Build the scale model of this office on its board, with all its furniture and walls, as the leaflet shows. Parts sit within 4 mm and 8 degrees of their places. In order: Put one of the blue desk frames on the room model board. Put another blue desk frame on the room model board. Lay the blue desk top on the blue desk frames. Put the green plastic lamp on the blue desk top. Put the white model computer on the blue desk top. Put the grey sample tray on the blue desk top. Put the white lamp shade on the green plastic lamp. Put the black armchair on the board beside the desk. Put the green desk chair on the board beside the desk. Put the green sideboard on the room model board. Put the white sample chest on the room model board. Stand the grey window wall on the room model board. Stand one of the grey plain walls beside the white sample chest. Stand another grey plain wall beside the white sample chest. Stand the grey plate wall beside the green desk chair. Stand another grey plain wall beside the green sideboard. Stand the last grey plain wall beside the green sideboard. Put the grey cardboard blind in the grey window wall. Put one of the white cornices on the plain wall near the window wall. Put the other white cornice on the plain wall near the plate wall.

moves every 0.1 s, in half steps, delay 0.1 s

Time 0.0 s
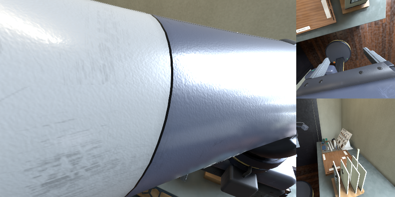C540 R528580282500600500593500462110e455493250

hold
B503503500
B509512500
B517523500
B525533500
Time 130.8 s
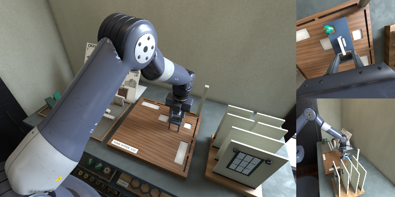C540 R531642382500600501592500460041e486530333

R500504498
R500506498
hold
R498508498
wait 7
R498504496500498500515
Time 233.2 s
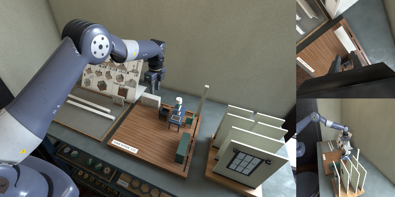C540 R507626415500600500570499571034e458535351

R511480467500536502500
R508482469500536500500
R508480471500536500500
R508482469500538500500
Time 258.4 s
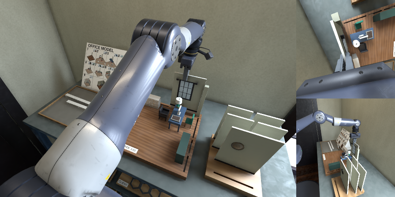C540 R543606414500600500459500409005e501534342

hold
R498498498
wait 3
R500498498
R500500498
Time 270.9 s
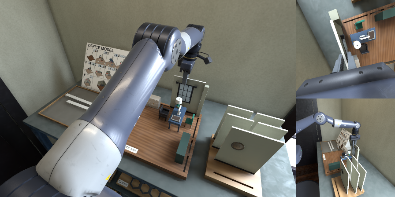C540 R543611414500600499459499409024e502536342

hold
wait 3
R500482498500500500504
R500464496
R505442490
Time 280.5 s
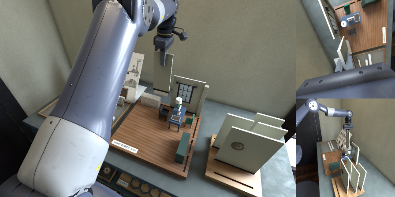C540 R517590422501600502459502409005e487520341

R516554529498500500500
R508568507
R502564496498500502500
R502552494
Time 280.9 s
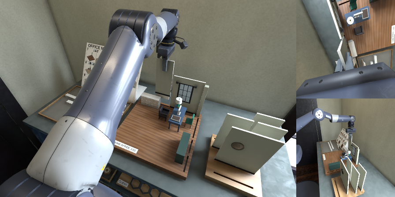C540 R518603425500600500459500409005e489532346

R504542498
R502528498
R500512498
hold
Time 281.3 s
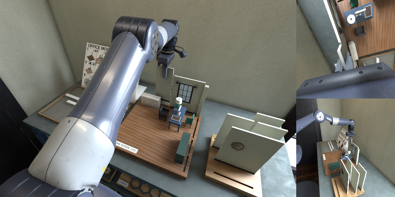C540 R519610425500600500459500409005e490534347

R500498498
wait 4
R502498496
hold
hold
hold
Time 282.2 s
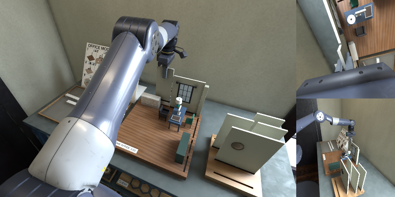C540 R519610425500600500459500409005e490534347

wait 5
R502506498
R504514498
hold
R500502498
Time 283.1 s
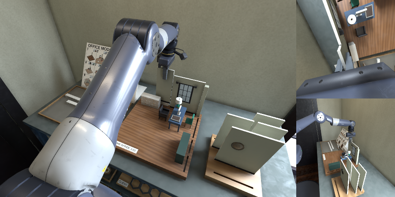C540 R520612425500600500459500409005e490535347

hold
R500498498
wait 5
R500498496
R500498494
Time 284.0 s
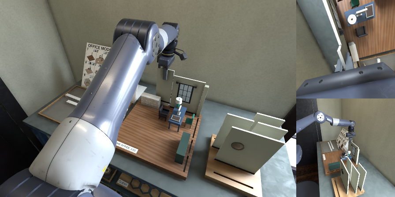C540 R520612425500600500459500409005e490535347

hold
hold
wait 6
R502498498
R502500498
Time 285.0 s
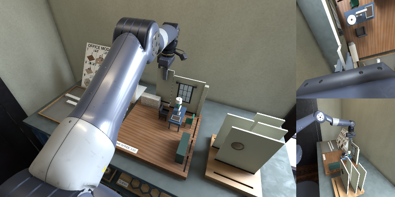C540 R520612424500600500459500409005e490535347

R502502498
R500502498
R500504498
R500504498
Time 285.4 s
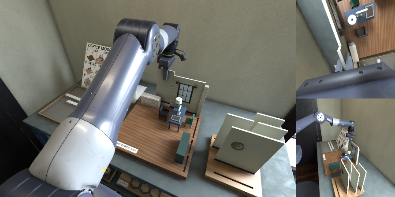C540 R520613424500600500459500409005e490536347

R500504498
R502504498
R500504498
R500504498
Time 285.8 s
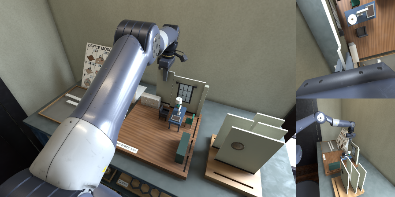C540 R520614425500600500459500409005e490536348

R500502498500500498500
hold
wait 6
R500502498
R500506498
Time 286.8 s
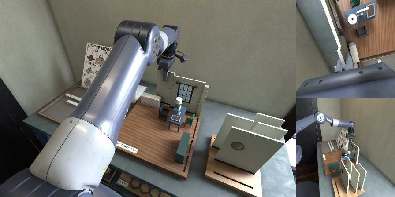C540 R520615425500600500459500409005e490536348

R500508498
R502508498
R502508498
R502506498
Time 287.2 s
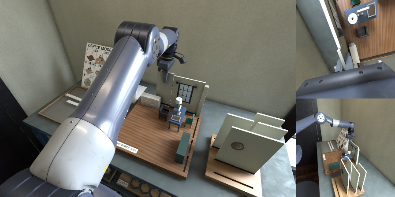C540 R520617425500600500459500409005e491538348

R502504498
R502504498
R500502498
R500502498
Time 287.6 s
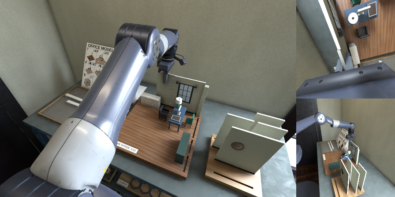C540 R520618425500600500459500409005e491538348

hold
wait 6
R500500498500500500521
R500498498
hold
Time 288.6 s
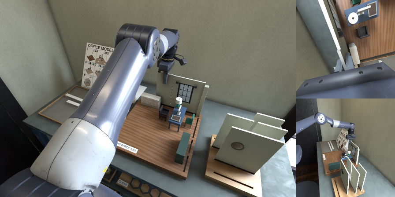C540 R520618425499600499459499409016e491538348

hold
hold
hold
hold
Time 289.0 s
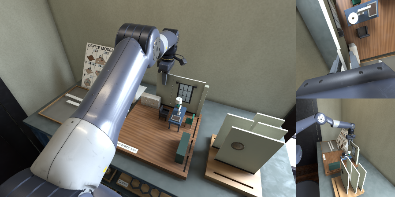C540 R520618425500600500459499409026e491538348

hold
hold
R500482498
R500466498500500500504
R498448498
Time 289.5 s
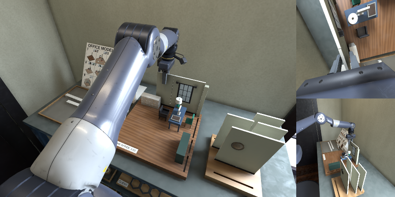C540 R520615425500600500459500409029e490537348

R498438496
R505430486
R518432473
R538456453
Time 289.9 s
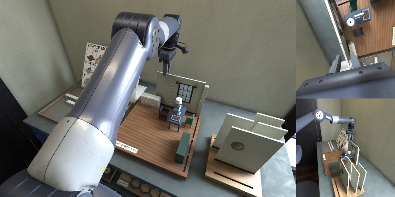C540 R523599421500600500459500409030e490529344

R555484436
R562498426
R560498424
R560498424
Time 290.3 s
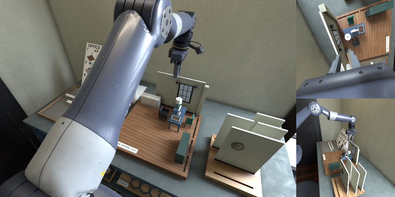C540 R534599407500600500459500409030e496518335

R562498428500502498500
R561496430
R560492428500500500500
R560494426
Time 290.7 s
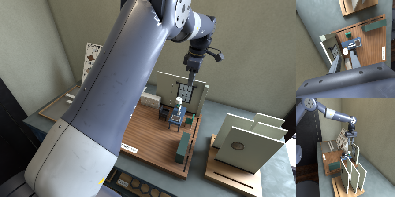C540 R548598391500600500458500409030e501511326

R562496424
R562498424
R562498422
R560498424500502500500
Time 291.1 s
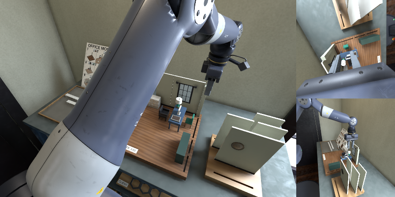C540 R561598375500600500459500409030e507508318

R558496426
R558496426
R554498426
R547500435
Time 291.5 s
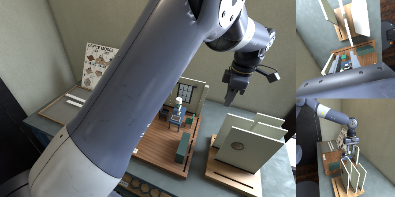C540 R574598358500600500458500409030e513506310

R542502447
R531510464
R515518481
R507512492
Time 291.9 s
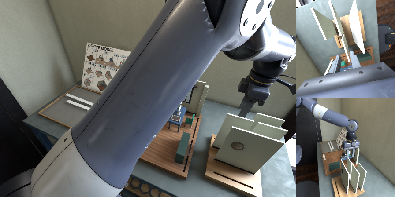C540 R581600350500600500458500409030e517508307

R500502496
hold
hold
hold
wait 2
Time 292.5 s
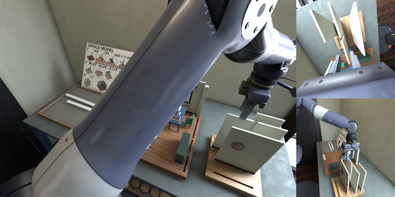C540 R581600350500600500458500409030e517508306

hold
R498500500
hold
hold
R498498498
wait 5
R498510498500500500492
R498522498
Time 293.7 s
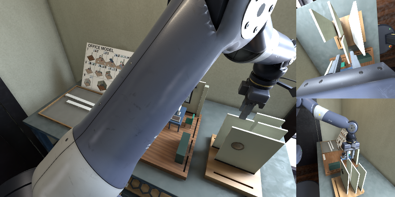C540 R581601350500600500458500409028e517508307

R498536498
R498544498
R498546498
R500546498
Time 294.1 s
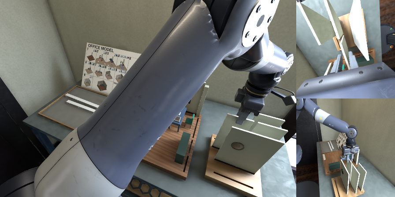C540 R581611350500600500458500409022e519512308

R500542498
R498530498
R498514498
hold
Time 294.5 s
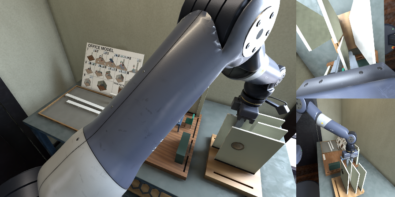C540 R581618350500600500458500409022e521515309

hold
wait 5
R498500500500500500478
hold
R498498498
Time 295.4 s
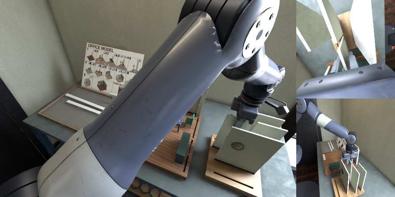C540 R581618350500600500458500409022e521515310

hold
hold
hold
hold
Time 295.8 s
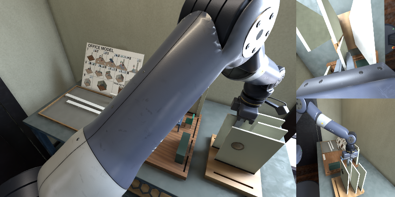C540 R581618350500600500458500409006e521515309

hold
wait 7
R500488498
R500474498
R498460498
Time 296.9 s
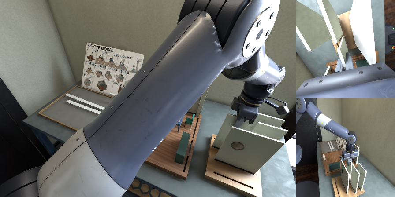C540 R581616350500600500458500409005e520514309

R496448500
R494434504
R489424507
R477428514500498500500
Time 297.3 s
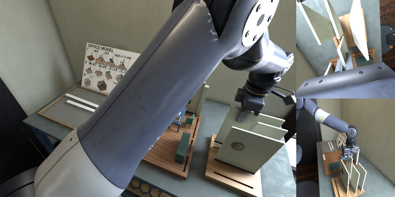C540 R580604350500600500458500409005e516508307

R462436519
R444448522
R432458523
R426468527
